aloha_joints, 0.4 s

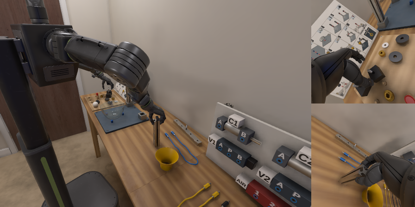R joints 85 87 -130 128 13 -59 106, 363 -389 148, 0 0 -100, 86 -50 1, 25, tips 13 19 104, 20 57 106, 6 57 105, -9 33 54, -18 33 49. L joints 46 60 -73 68 114 -36 -60, 525 380 90, 0 0 -100, -73 69 0, 60, tips 13 -3 105, 20 -76 106, 5 -76 106, -8 -34 55, -18 -33 50. Torso joints 850. Base. Camera -139 -853 590, 65 62 -44, 69 -72 2
[0.810, 1.051, -1.274, 1.194, 1.986, -0.636, -1.046, 0.75, 0.013, -0.003, 0.105, 0.020, -0.076, 0.106, 0.005, -0.076, 0.106, -0.008, -0.034, 0.055, -0.018, -0.033, 0.050, 1.480, 1.525, -2.275, 2.235, 0.226, -1.021, 1.855, 0.31, 0.013, 0.019, 0.104, 0.020, 0.057, 0.106, 0.006, 0.057, 0.105, -0.009, 0.033, 0.054, -0.018, 0.033, 0.049, 0.850, 0.000, 0.000, 0.000]

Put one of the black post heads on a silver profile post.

[0.782, 1.017, -1.262, 1.144, 2.005, -0.625, -1.089, 0.75, 0.013, -0.002, 0.105, 0.020, -0.076, 0.106, 0.005, -0.076, 0.106, -0.008, -0.034, 0.055, -0.017, -0.033, 0.050, 1.480, 1.525, -2.274, 2.235, 0.228, -1.022, 1.854, 0.12, 0.015, 0.041, 0.098, 0.019, 0.044, 0.102, 0.004, 0.046, 0.101, -0.009, 0.033, 0.051, -0.017, 0.033, 0.046, 0.851, 0.000, 0.000, 0.000]
